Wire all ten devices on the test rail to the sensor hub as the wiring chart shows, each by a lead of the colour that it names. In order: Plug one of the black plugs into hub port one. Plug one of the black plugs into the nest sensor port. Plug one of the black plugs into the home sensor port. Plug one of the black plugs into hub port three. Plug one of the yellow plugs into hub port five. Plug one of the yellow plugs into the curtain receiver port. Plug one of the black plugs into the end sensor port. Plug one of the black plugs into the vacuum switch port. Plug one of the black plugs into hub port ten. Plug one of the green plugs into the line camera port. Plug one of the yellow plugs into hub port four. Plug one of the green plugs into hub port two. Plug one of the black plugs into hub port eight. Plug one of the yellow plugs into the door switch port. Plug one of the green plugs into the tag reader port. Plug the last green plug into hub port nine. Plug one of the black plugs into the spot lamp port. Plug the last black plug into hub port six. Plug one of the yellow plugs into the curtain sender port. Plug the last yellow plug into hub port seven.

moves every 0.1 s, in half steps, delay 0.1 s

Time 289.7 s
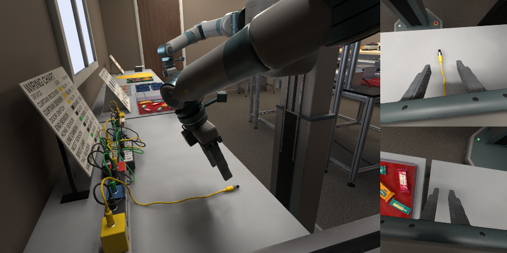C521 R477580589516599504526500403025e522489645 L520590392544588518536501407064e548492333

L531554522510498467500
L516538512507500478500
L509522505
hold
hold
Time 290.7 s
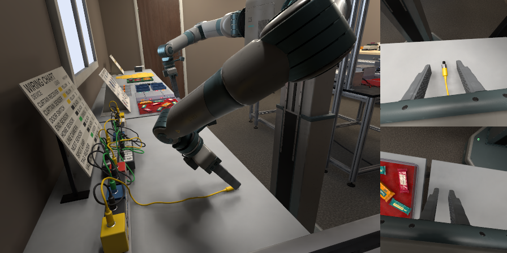C521 R477580589516599504526500403025e522489645 L525601396560577523536500407034e541502338

L503536500
L501524498
L503516500
L503508500
hold
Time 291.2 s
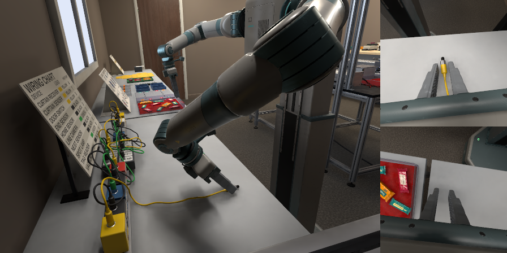C521 R477580589516599504526500403025e522489645 L525607396560576523535500406025e539505340

hold
L501500498499502502475
hold
hold
L503498500500500500500
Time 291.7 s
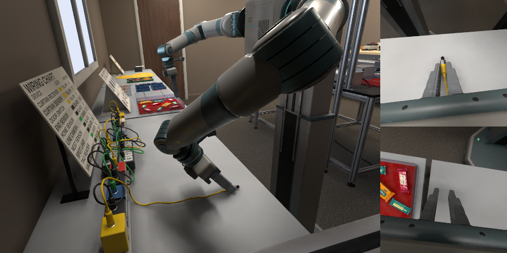C521 R477580589516599504526500403025e522489645 L525607396560577522534500406013e539505340

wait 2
L499466502499500507500e507472491
L494432505496500515500e519444479
L481398511492500527500
L471380518490502535500
L455374529489502540500
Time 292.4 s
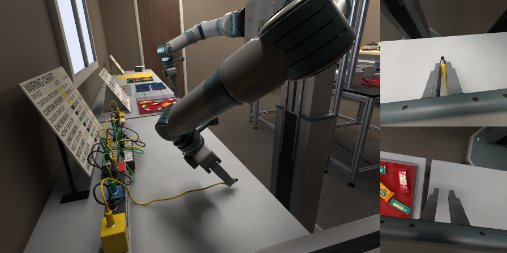C521 R477580589517599504526500403025e522489645 L523597397552583519534500406013e544494336

L441378538488502541500
L426388547488502541500e487426507
Re494496498 L415398551487502543500e467426523
L406410556487502543500
L401418560487502543500
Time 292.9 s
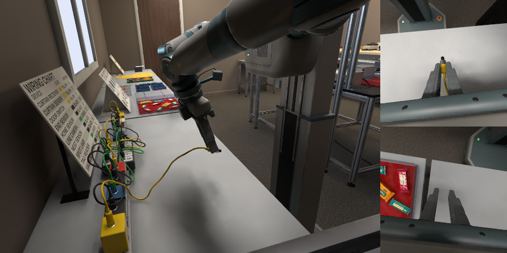C521 R477580589517599504526500403025e522489645 L509573406525596510533501405013e541478337

L394432562489502544500
L387442564487502546500
L383454566487502546500
L380466567487502546500e423472567
L377476567487502546500e422482571
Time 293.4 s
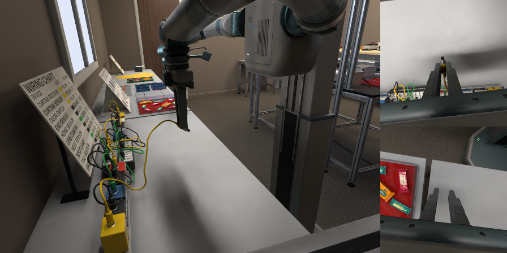C521 R477580589517599504526500403025e522488645 L485561418495600500531501405013e527470348

L376488566487502546500e420488580
L374504565487504546500
L375518560487504546500
L376534556487504546500
L381550549487502546500
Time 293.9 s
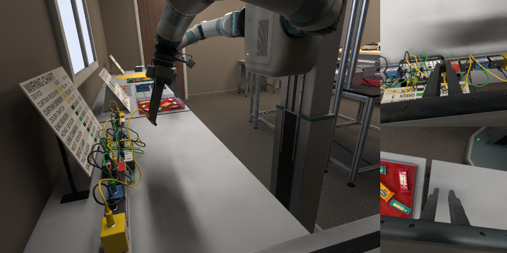C521 R477580589516599504526500403025e522489645 L459560432464593490529501404013e511471364

L390572541487502546500e440582575
L400588534487502546500e447598572
L417598522486502547500e461608561
L436598511487504546500e473616555
L458584503489504540500e485600539
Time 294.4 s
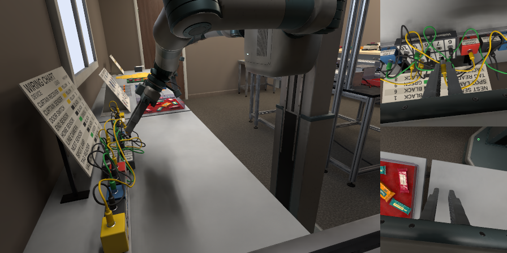C521 R477580589516599504526500403025e522488645 L437576439438576483527500404013e500490378

L476566499492502529500e494584528
L490540497
L498520496497500508500
hold
hold
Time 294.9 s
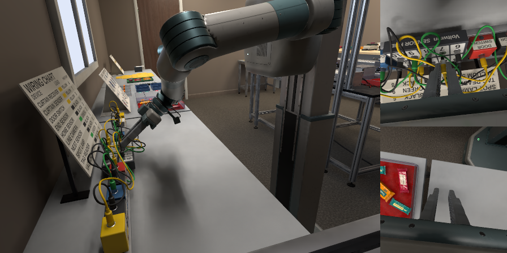C521 R477580589516599504526500403025e522489645 L432587440426564480526500403013e499500382

hold
L502500497
hold
hold
L502500497
hold
hold
L502498497
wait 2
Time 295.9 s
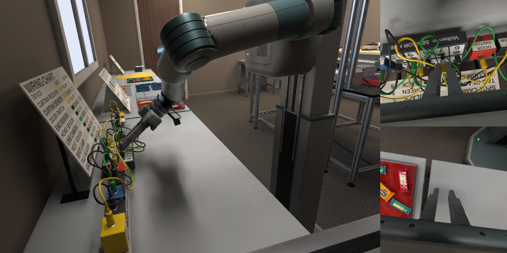C521 R477580589516599504526500403025e522489645 L432587439426564480526500403013e500501381

hold
L498486499
L494476501
L488476506
L484486508
L487494507
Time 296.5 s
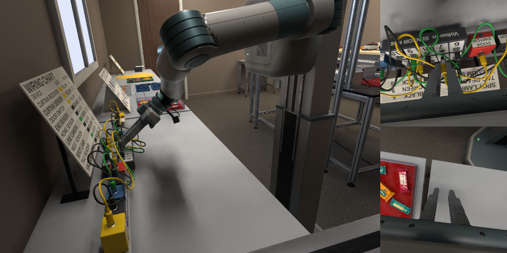C521 R477580589516599504526500403025e522489645 L431584439426564480526500403013e499499382

hold
hold
hold
hold
L506506499499500504500
L508514499498500506500e497514510
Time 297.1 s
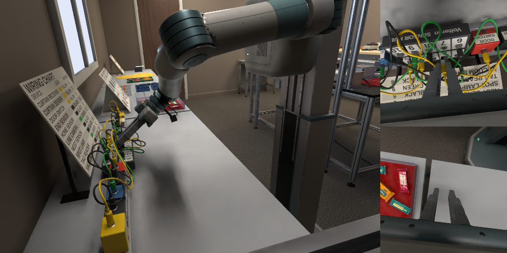C521 R477580589516599504526500403025e522489645 L429584440426564480526500403013e499499382

L510522500
L506524499
L507518498
L509512495
R501498498 L515506491
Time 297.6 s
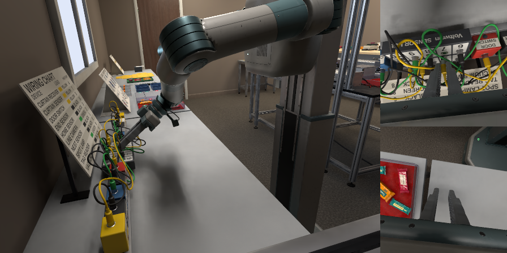C521 R477580589516599504526500403025e522489645 L430588440424562479526500403013e499502383

L517502491
hold
hold
hold
L501498498
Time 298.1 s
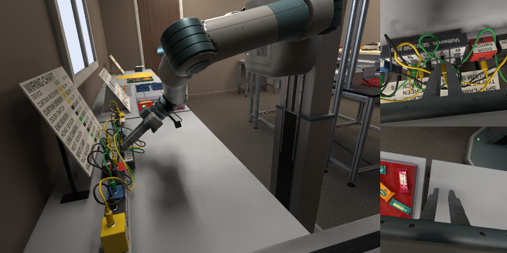C521 R477580589516599504526500403025e522489645 L432589439424562479526499403013e500503382

hold
L501500498
L503502500
L503504500
L503508500
L500514500
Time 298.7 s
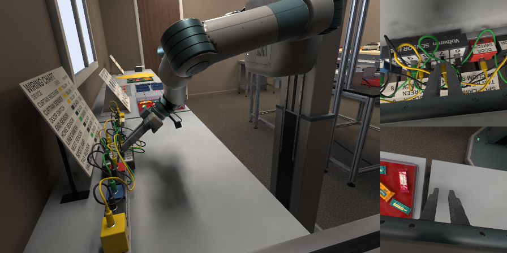C521 R477580589516599504526500403025e522489645 L432589439424562479526499404013e500503382

hold
hold
hold
L500512500
L500518500e498506506
L500522500
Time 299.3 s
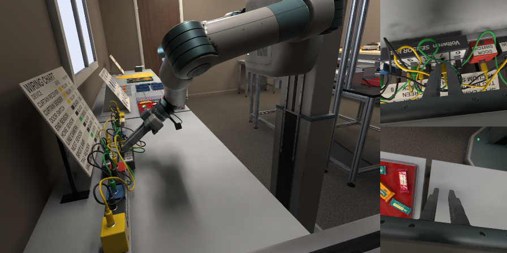C521 R477580589516599504526500403025e522489645 L433591439424561479527499404013e500505383

L500524500
L500524500
L500516500
L500506500
L500496500
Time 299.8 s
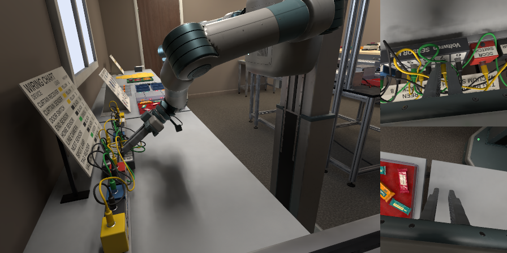C521 R477580589516599504526500403025e522489645 L432592439424561478527499404013e499506384

hold
L500494500
hold
hold
L500494500500502503510
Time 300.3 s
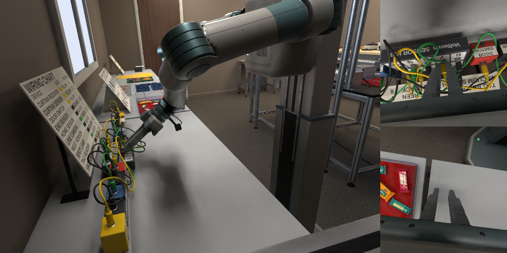C521 R477580589516599504526500403025e522489645 L432592439425562479526499404013e499505383

L500494500500502503509
hold
L504498498500500500500
L512488501
L528468506e496480502
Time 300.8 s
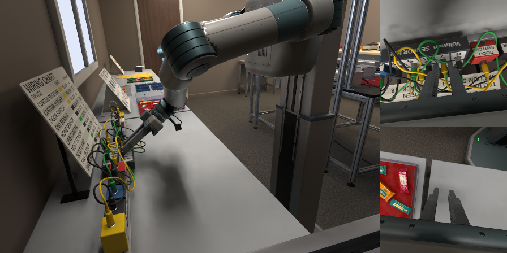C521 R477580589516599504526500403025e522489645 L433591439424562479526499403022e500505383

L545444510e498466493
L556424513e497454490
L559412512e499450489
L559406512e496444495
L556406513e497446498
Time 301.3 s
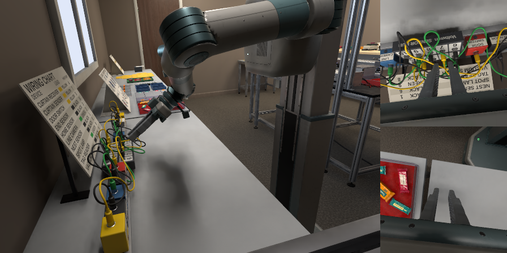C521 R477580589517599504526500403025e522489645 L443576442424562480526499403022e499496381

L551412512e496446502
L543422510
L532440507
L522458504
hold
